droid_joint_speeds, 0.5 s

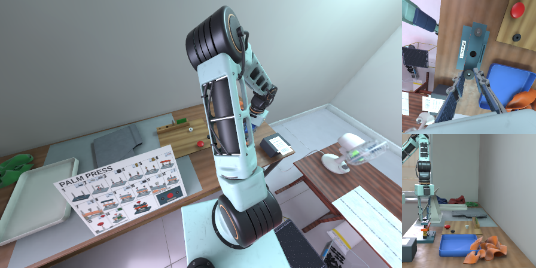R joints -13 41 -56 115 46 50 162, 398 -226 151, 0 1 -100, 78 62 0, 28. Torso joints 406. Base. Camera -6 119 736, 62 -13 -78, -21 -98 0

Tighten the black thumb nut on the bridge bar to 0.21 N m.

[0.00, 0.00, 0.00, 0.00, 0.00, 0.00, 0.00, 0.68, 0.000, 0.000, 0.000, 0.000]
